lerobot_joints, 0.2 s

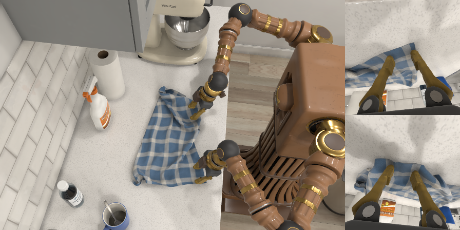R joints 105 9 74 97 81 69 -104, 490 42 19, 37 9 -93, -25 97 0, 41. L joints 85 69 98 127 -111 -85 70, 441 312 21, 37 8 -93, -21 98 0, 40. Torso joints 352. Camera 487 723 1118, 7 -51 -86, -99 -14 0
{"right_j1.pos": 105.4, "right_j2.pos": 9.3, "right_j3.pos": 74.2, "right_j4.pos": 96.8, "right_j5.pos": 80.6, "right_j6.pos": 68.7, "right_j7.pos": -103.9, "right_grip.pos": 41, "left_j1.pos": 85.2, "left_j2.pos": 69.4, "left_j3.pos": 97.7, "left_j4.pos": 127.2, "left_j5.pos": -111.2, "left_j6.pos": -85.2, "left_j7.pos": 69.9, "left_grip.pos": 40, "t1.pos": 351.7}

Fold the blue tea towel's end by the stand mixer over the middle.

{"right_j1.pos": 103.8, "right_j2.pos": 9.2, "right_j3.pos": 74.4, "right_j4.pos": 96.1, "right_j5.pos": 79.5, "right_j6.pos": 68.9, "right_j7.pos": -104.2, "right_grip.pos": 35, "left_j1.pos": 81.3, "left_j2.pos": 69.0, "left_j3.pos": 99.7, "left_j4.pos": 126.4, "left_j5.pos": -113.1, "left_j6.pos": -84.7, "left_j7.pos": 69.4, "left_grip.pos": 36, "t1.pos": 355.1}
